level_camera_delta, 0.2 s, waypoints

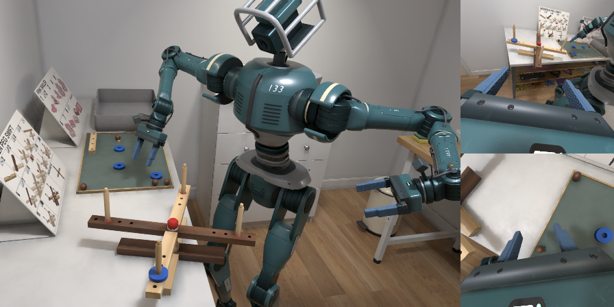R -265 661 1229, -29 87 -40, -81 0 59, 63. L 395 494 805, -92 37 13, 14 0 99, 110. Base. Camera 796, 4 44 90, 100 -10 0

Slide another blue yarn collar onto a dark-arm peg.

R518514548500486500500 L500500500 B500500500
